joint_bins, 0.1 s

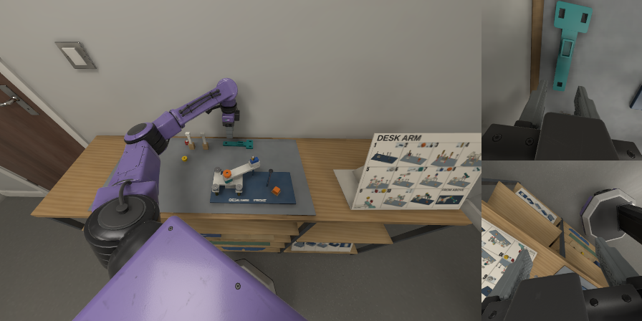R joints 160 73 46 116 68 132 -93, 391 -335 301, 0 0 -100, -99 10 0, 94. L joints 69 56 118 76 -62 -120 -3, 572 410 94, -1 0 -100, -86 -51 1, 42. Torso joints 705. Base. Head 34 52. Camera 113 42 614, 52 34 -78, 56 -83 0

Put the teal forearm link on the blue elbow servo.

128 128 128 128 128 128 128 255 126 128 127 128 125 133 126 113 128 128 128 128 128 128
